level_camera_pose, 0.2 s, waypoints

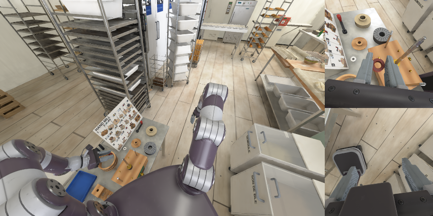R 287 715 535, 0 100 0, 92 0 39, 94. L -335 706 254, 62 63 47, 60 1 -80, 27. Base. Camera 972, 0 73 68, 100 0 0
R572679384500600500592500539094 L416677313562563547560501420027 B500500500

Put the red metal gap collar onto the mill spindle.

L428667310570562537547500412000
